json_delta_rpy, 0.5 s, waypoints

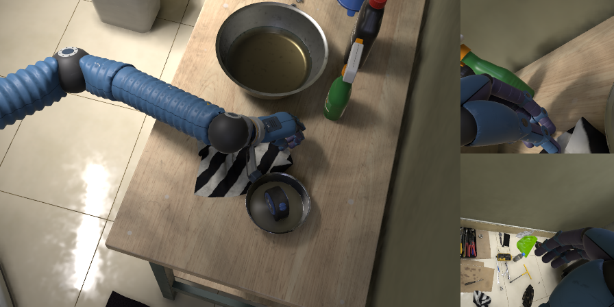R 688 103 1106, 0 0 -100, 100 0 0, 116, tips 15 -27 139, 23 111 142, 6 111 142, -11 111 137. L 329 1124 900, 1 30 -95, -3 -95 -30, 8, tips 15 -30 144, 23 -53 143, 6 -53 142, -10 -54 137. Camera 746 693 2107, -35 22 -91, 47 88 4

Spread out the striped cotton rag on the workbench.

{"right": {"position": {"x": 0.3, "y": 0.3, "z": 0.1}, "rotation": {"roll": 0.1, "pitch": 0.0, "yaw": 0.0}}, "left": {"position": {"x": -5.4, "y": 25.0, "z": -0.8}, "rotation": {"roll": 0.4, "pitch": -0.4, "yaw": -0.5}, "grip": 0.05, "thumb": {"thumb_x": 0.3, "thumb_y": 0.1, "thumb_z": 0.4}, "index": {"index_x": 0.2, "index_y": -0.2, "index_z": -0.4}, "middle": {"middle_x": 0.0, "middle_y": 0.1, "middle_z": 0.5}, "ring": {"ring_x": 0.0, "ring_y": -0.2, "ring_z": -0.1}}}
